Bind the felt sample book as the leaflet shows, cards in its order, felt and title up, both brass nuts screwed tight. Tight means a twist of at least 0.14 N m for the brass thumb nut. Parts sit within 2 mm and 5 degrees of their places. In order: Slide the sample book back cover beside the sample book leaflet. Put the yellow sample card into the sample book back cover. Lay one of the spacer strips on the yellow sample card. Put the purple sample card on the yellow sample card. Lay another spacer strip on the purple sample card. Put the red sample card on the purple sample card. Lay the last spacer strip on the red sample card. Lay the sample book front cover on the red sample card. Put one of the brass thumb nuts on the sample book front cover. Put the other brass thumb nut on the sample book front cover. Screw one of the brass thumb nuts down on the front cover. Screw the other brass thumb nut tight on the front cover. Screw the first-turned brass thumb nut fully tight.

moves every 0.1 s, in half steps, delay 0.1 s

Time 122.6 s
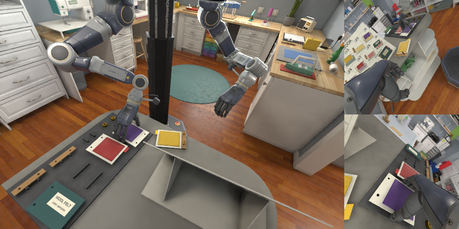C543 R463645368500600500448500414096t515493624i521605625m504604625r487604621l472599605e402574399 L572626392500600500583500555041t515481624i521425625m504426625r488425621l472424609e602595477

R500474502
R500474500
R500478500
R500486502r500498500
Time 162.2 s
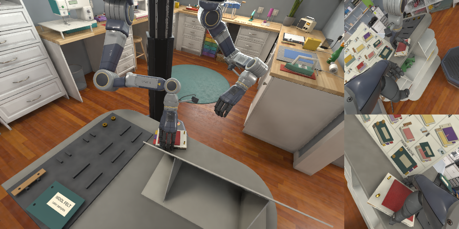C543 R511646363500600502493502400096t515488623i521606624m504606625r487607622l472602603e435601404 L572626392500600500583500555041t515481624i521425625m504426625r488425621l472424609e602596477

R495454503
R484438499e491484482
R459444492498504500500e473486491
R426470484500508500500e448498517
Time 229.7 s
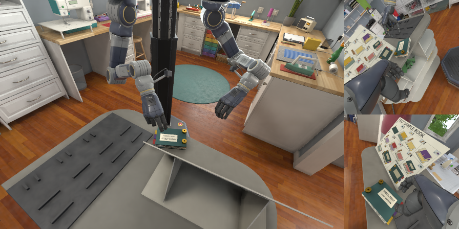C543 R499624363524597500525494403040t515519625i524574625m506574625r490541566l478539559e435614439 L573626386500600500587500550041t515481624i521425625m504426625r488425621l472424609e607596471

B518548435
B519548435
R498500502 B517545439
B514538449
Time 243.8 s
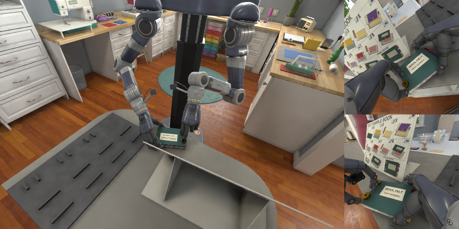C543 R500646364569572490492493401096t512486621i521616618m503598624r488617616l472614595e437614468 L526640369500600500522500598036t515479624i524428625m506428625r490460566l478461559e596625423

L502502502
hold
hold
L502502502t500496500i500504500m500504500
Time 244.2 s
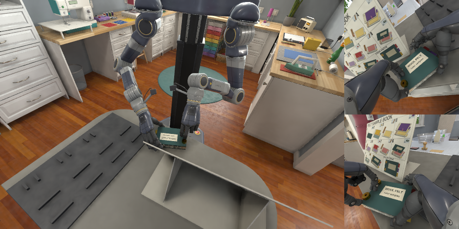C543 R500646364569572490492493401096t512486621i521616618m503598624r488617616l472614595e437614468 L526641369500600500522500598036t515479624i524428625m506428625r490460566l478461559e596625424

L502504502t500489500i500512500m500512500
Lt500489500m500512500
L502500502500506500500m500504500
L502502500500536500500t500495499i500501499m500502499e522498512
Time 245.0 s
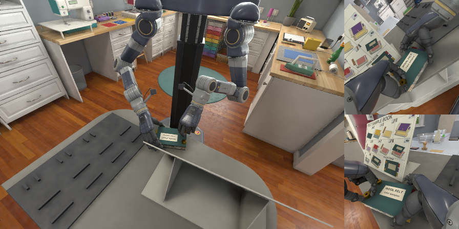C543 R500646364569572490492493401096t512486621i521616618m503598624r488617616l472614595e437615468 L526642369500600500569500572010t517466623i523441624m506440624r490460563l478461558e610620420

Rm500497500 L502502502500612500500m500504499r500500497l501499498e557432411
Rm500497500 L502502502502612502500r500500497l501499498e530434408
Rm500496500 L500500500502612502500r500500497l500499498
L500502502502612502500r500499497l500500498
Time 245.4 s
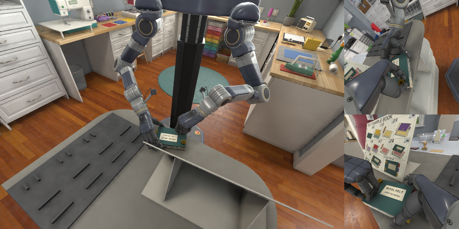C543 R500646364569572490492493401096t513486621i521616618m503596624r488617616l472614595e437615468 L527642369501600500600499498006t518463622i523444624m506440624r490460560l479459555e617606400

L498500502502612502500t498493498l500500498
Rt501501501 L497500504500612502500m500505499l500499498
L497500504500612500500r499499499l500499498e423446422
L497500504500612500500i500502500l500499498e411444430
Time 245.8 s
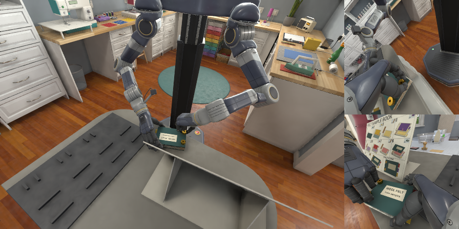C543 R500646364569572490492493401096t513485621i521616618m502596624r488617616l472614595e437614468 L527642369500600499566500425006t518464623i523443624m506441624r490459557l478459552e605595382

L497500504502614500500m500505498r500499499e407448444
Rt500502500 L499502504502614500500t498492498r500499499e405452456
Rm500498500 L499500504500612500500i499502499r500499499e410432457
L501500504500588498500e431428467
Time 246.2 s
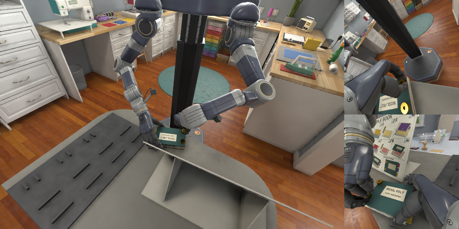C543 R500646364569572490492493401096t513485621i521616618m502595624r488617616l472614595e437614468 L527642370499600500499500400006t518463623i524444624m506441625r490458556l477458551e591586374

Rm500498501 L502500502500544498500e465460483
Rm500497501 Li500502500m500507498e489490496
Rm500496500 Lt498495498i500500501m500506498
Lt498496499i500501500
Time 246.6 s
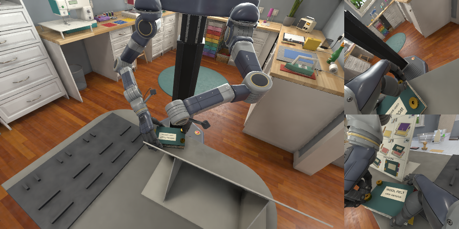C543 R500646364569572490492493401096t513486621i521616618m502594625r488617616l472614595e437615468 L527642370500600501460501409001t518459622i523446623m506441625r490457556l477458551e582577369

Lt498495498m500505498
Rm500497500 Lt499496499m500504499
L500498502t500499499m500501499
L500496502t500501500i500499501m500499500
Rt500501501 Lt500503500i500497501m500498500
Lt499504500i500496500m500497500
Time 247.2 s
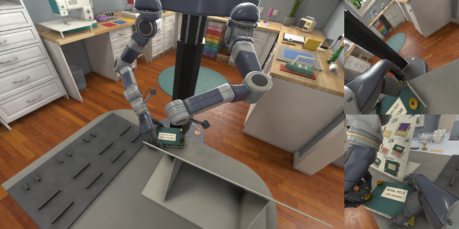C543 R500646364569572490492493401096t513486621i521616618m502593625r488617616l472614595e437615468 L527642370500600501460501408002t519460622i523446624m506440625r490457556l478458551e582577369

Lt499505500i500495500m500496500
Lt498516502i501486501m500489500r500502504l501502502
Lt497519502i501487501r500501504l500501503
Lt497514502i501490501r500502507l501502506
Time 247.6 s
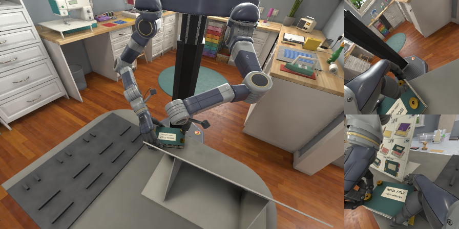C543 R500646364569572490492493401096t513485621i521616618m502593625r488617616l472614595e437615468 L526641370500600501460501408028t517474624i523433625m506430625r490459559l478459553e582577369

Lt498504500l500501503
Lt499499500i500498500r500501505l500501504
Lr500500503l500501503
L502498500
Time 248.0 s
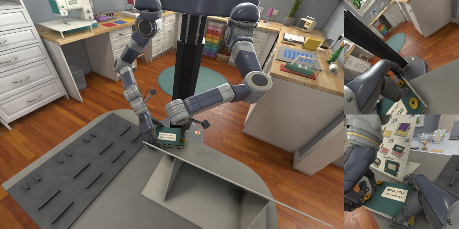C543 R500646364569572490492493401096t513485621i521616618m502593625r488617616l472614595e437615468 L526641370500600500460501408035t515479624i524428625m506428625r490460565l478461558e582577369

L502492500r500500501l501500502
L502484500e501482494
Rt499502500 L502480502e501474492
L502482502500492500500e507480495
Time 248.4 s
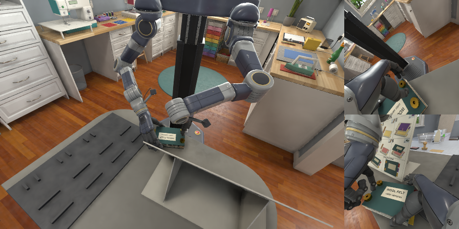C543 R500646364569572490492493401096t513485621i521616618m502593625r488617616l472614595e437615468 L526639370500600500460500408035t515478624i524428625m506428625r490460566l479461560e582574368

L502490502500458500500e532498502
L502496502500422500500e563516510
L502498502500404500500e582528518
L500498500500400500500e588540529
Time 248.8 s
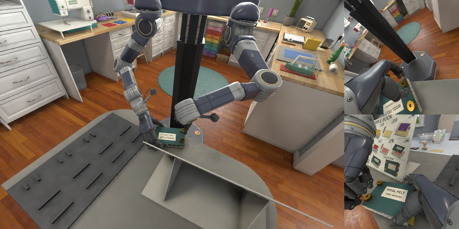C543 R500646364569572490492493401096t513486621i521616618m502593625r488617616l472614595e437614468 L526637370500600500508500400035t515478624i524428625m506428625r490460566l479461560e594576370

L500500500500400500500e591542537
L500500500500400500500e590534543
L500498502500400502500e586528549
L500498502500400502500e580522552
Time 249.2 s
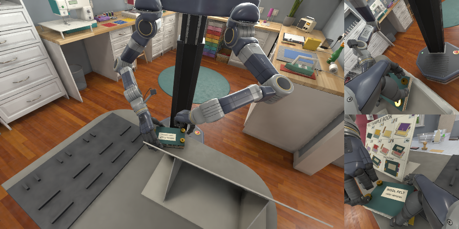C543 R500646364569572490492493401096t513486621i521616618m502593625r488617616l472614595e437615468 L526638369500600500574500433035t515478624i524428625m506428625r490460566l479461560e613583379

L502500502500400500500
L502500500500402500500
L500500500500406500500
L500498502500410500500
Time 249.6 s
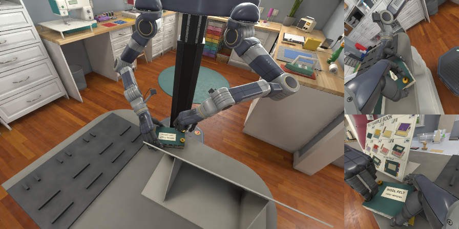C543 R500646364569572490492493401096t512486621i521616618m502593625r488617616l472614595e437615468 L526638369501600500600499500035t515478624i524428625m506428625r490460566l479461560e626587390

L499498504500414500500
L500500502500412500500
L500500500500408500500
L502500498498402500500
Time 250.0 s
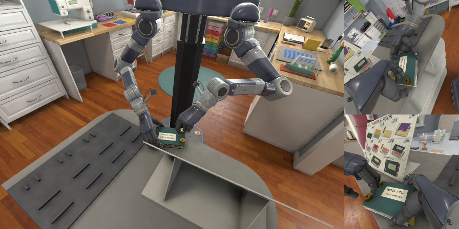C543 R500646364569572490492493401096t512486621i521616618m502593625r488617616l472614595e437615468 L526638369499600501579500561035t515478624i524428625m506428625r490460566l479461560e624598397

L502500500498400498500
L502500500500400498500
L502502502500428498500
L504502503499468496500
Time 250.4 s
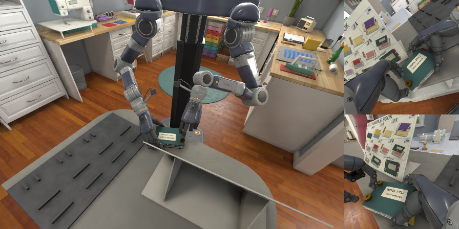C543 R500646364569572490492493401096t513486621i521616618m502593625r488617616l472614595e437615468 L526637369498600500525500597035t515478624i524428625m506428625r490460566l479461560e608612402

hold
L504502503500500498500
hold
hold
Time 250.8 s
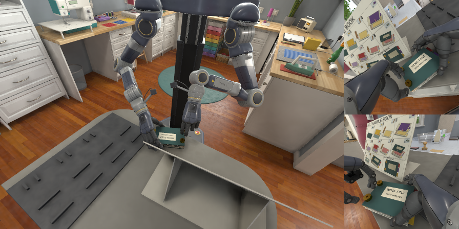C543 R500646364569572490492493401096t512486621i521616618m502593625r488617616l472614595e437615468 L527637369500600500521500598035t515478624i524428625m506428625r490460566l479461560e606613402

L497502504
L490508508
L490514508
L497520506
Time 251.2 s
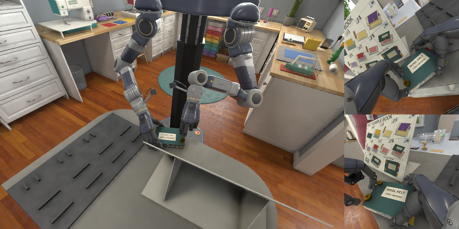C543 R500646364569572490492493401096t512486621i521616618m502593625r488617616l472614595e437615468 L525639370500600500521500598035t515478624i524428625m506428625r490460566l479461560e606613402

L502516502
hold
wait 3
L500500500
hold
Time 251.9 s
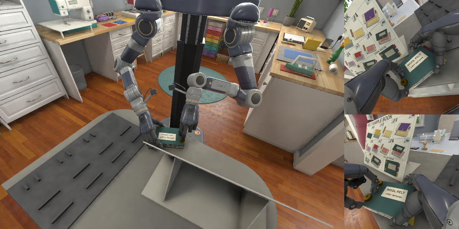C543 R500646364569572490492493401096t512486621i521616618m502593625r488617616l472614595e437615468 L525641370500600500522500598035t515478624i524428625m506428625r490460566l479461560e606614403

hold
L500500500t500499500i500501500m500501500
Lt500490500i500509500m500509500
L500500500t500488500i500511500m500511500
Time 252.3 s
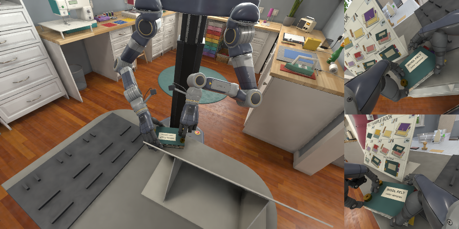C543 R500646364569572490492493401096t513486621i521616618m502593625r488617616l472614595e437615468 L525642370500600500522500598031t515476624i524430625m506431625r490460566l479461560e606614403

L500500500500508500500t500489500i500511500m500511500e507490493
L500500500500544500500t501498499i500498500m500498500e545470486
L500500498500582500500t501495497i499497499m500497499r500500498l500500498e579444480
R502500500 L502500500500600500500t501491496i499499498m500499498r500500497e587424472
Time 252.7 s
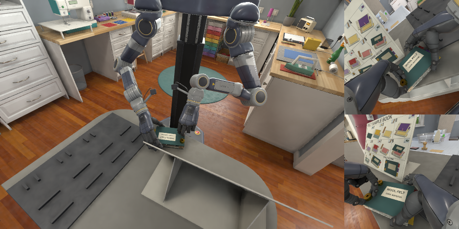C543 R500646364569572490492493401096t513486621i521616618m502593625r488617616l472614595e437614468 L524642370501600501551499586020t516471624i523436625m506436625r490460565l479461559e614607400

L502500502500602502500l500500497e575406459
L502500502500598502500t500490498i500505500m500505499r500500497l501500497e554398449
L500498500502592502500r500500497e528402446
L500498500502586502500i500503500l500500498e505420450
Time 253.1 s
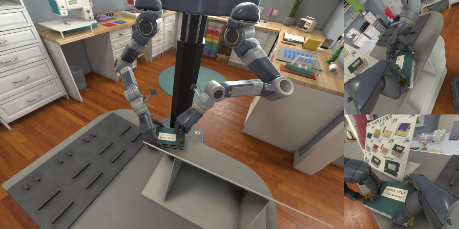C543 R500646364569572490492493401096t513486621i521616618m502593625r488617616l472614595e437614468 L525642370501600500595499530013t517466623i523439624m506438624r490460561l480461556e626587390

L500500500500582502500t498492498m500504499r500500497l500500498e487450461
L500498500500584502500t498491498i500503500m500504499l500500498e471482468
L500498502502588502500i500503500r500499497l500499498e457498469
L498498502502594502500e440502462
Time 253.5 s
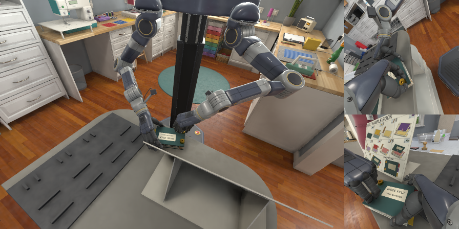C543 R500646364569572490492493401096t513486621i521616618m502593625r488617616l472614595e437614468 L525642370501600500595499469012t517466624i523440625m506438624r490460558l479461553e621581383

L498500502500600502500t498490497i499504499m499506498r500499498l500499499e423496457
L497500504500604500500e411488455
L497500504500606500500e401482455
L497500504500606500500r500499499l500499499e398478460
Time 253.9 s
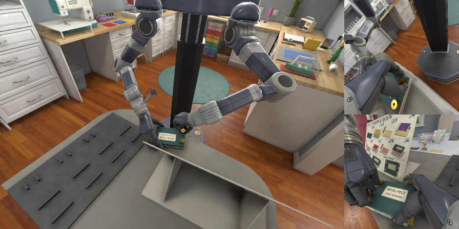C543 R500646364569572490492493401096t513486621i521616618m502593625r488617616l472614595e437614468 L525642370500600500548500412011t517466624i523440625m506439624r490459557l479460552e603578373

L499500504500604500500e398476471
L499500504500604500500e398476479
L499500504500606500500e403476486
L499500504500606498500e412476494
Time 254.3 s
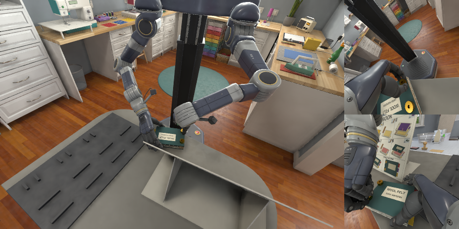C543 R500646364569572490492493401096t513486621i521616618m502593625r488617616l472614595e437614468 L525642370499600500473499404011t517466624i523440625m506439624r490458556l478459551e583573368

L499500504500604498500e423474498
L499498504500578500500
L499498504500538500500t497489497r499499500
L502500502
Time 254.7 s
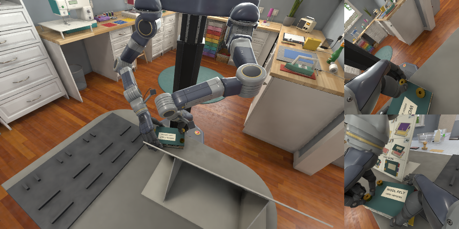C543 R500646364569572490492493401096t513485621i521616618m502593625r488617616l472614595e437615468 L525642370500600500427500432011t517466624i523440625m506439625r490458556l479459551e573569368

Lt496492497i500503499m501504499
Lt496494498i500502499m501503499
L502498502t499497499i500501499m500502499
Lt501500500i500499500m499500500
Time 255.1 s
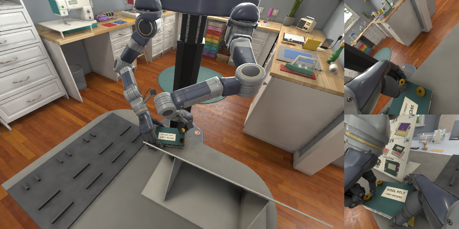C543 R500646364569572490492493401096t512485621i521616618m502593625r488617616l472614595e437615468 L525642370500600500426500432012t516466624i523440625m506438625r490457556l479459551e573569368

L502496502500472500500t501501500i500498501m499499500
L500498502500430500500t501502500i500497501m500497500e536516501
L502500502500404500500t500503500i499496500m500496500e561522501
L502500502500396500500t500509500i500491500m500492500r500501502l500501501e576526506
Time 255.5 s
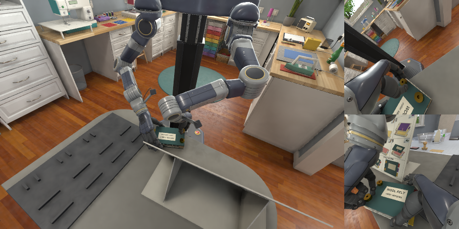C543 R500646364569572490492493401096t512485621i521616618m502593625r488617616l472614595e437614468 L524641370500600500462500408018t517469624i523437625m506435625r490457556l479459551e580572368

L502498502500396500500t499508500m500494500r501503504l500501503e589528513
L502498500500396502500t499507500r500502507l501503504e596526518
L502500500500396502500t499503500m501499500r500500504l500501505e601526527
L502500500500396500500r500500503e599524537
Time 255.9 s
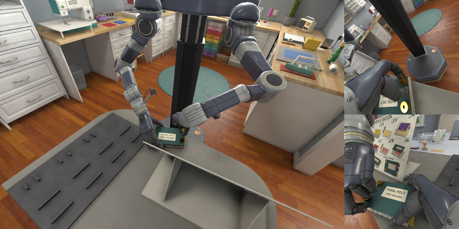C543 R500646364569572490492493401096t513485621i521616618m502593625r488617616l472614595e437614468 L524641370500600500529499404033t516477624i523429625m506429625r490460562l479461555e595576370

L502500500500396500500r500500502l500500503e596520542
L500498500500394502500t499500500r500501503e589514545
L500498502500400502500r500500502l500500502e577506543
L502498502500410500500r500500502e560498536
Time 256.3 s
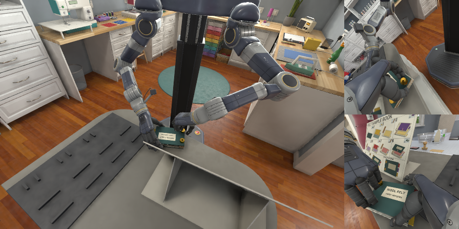C543 R500646364569572490492493401096t512485621i521616618m502593625r488617616l472614595e437614468 L524641370500600500588500453034t515478624i523429625m507429625r490460565l479461558e615580379

Rt500503501 L502500502500416500500l500500501e544492527
L500500502500422500500
L500500502500426500500
L500500502500424500500
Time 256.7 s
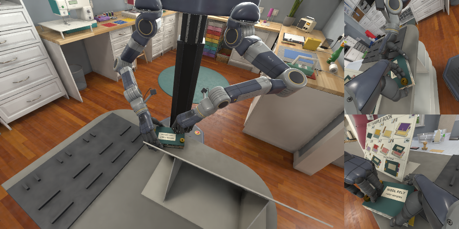C543 R500646364569572490492493401096t513485621i521616618m502593625r488617616l472614595e437614468 L524641370501600501598499519033t515478624i523429625m507429625r490460566l478461560e626580386

L500500500500420500500
L500500500498410500500
L500498498498400500500
L502498498498394500500
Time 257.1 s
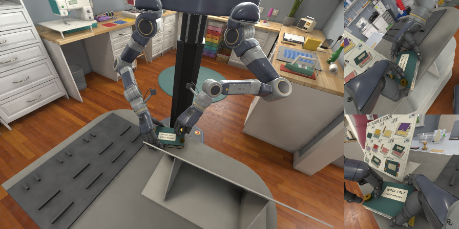C543 R500646364569572490492493401096t513485621i521616618m502593625r488617616l472614595e437614468 L524641370499600501566500575033t515478624i523429625m507429625r490460566l479461560e620599395

L502500498500398498500
L504502501500432498500e431544507
hold
hold
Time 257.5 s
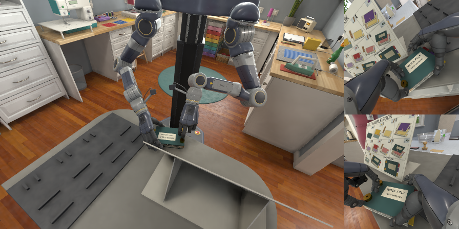C543 R500646364569572490492493401096t513485621i521616618m502593625r488617616l472614595e437614468 L524641369499600500522500598034t515478624i523429625m507429625r490460566l479461560e608610399

L502502502500500498500
hold
hold
Le495514517
